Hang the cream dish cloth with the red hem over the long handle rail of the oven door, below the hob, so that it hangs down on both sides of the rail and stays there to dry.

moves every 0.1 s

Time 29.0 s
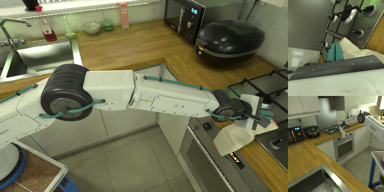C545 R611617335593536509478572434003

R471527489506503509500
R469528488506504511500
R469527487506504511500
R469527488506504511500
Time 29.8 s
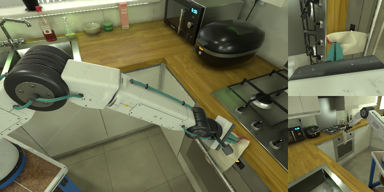C545 R586644326580560506450571451003

R490539496501502504500
R495540497
R498540498
R497539499
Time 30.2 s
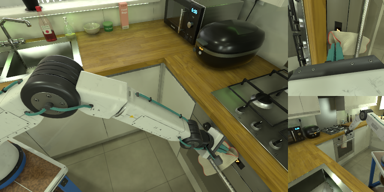C545 R584661325579562505448570452003

R495539499
R492539497500500501500
R483537493500501502500
R475534489500501503500
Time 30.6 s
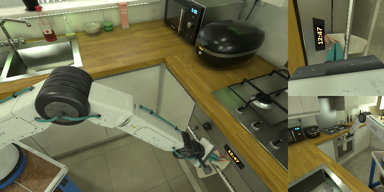C545 R578678323578563504446569452003

R471535488500501505500
R473539490500502506500
R482543494500502506500
R493547497501501505500
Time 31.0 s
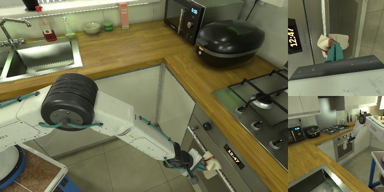C545 R569697319572569503440565454003

R503544501501501503500
R510538504501501502500
R513531506
R513523505
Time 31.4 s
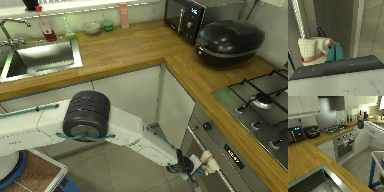C545 R573713321570571503438564455003

R508512503
hold
hold
hold
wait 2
